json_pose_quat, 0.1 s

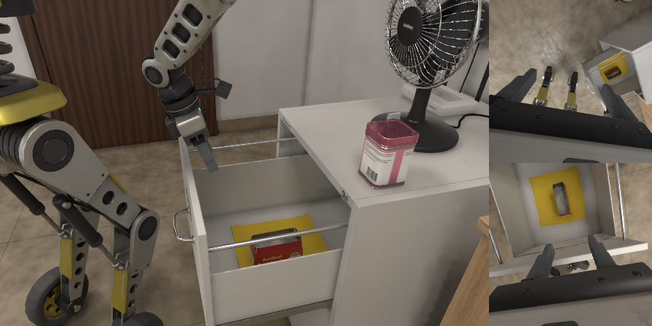R 137 -382 382, 23 -23 -94, -70 -71 0, 59. L 465 -14 746, 0 0 -100, 0 -100 0, 110. Camera -366 -773 767, 72 44 -53, 52 -86 -1
{"right": {"position": [0.137, -0.382, 0.382], "rotation": [0.063, 0.912, -0.376, 0.153], "gripper": 0.059}, "left": {"position": [0.465, -0.014, 0.746], "rotation": [0.000, 1.000, 0.000, 0.000], "gripper": 0.110}}

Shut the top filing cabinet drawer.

{"right": {"position": [0.108, -0.360, 0.373], "rotation": [0.073, 0.908, -0.374, 0.173], "gripper": 0.055}}
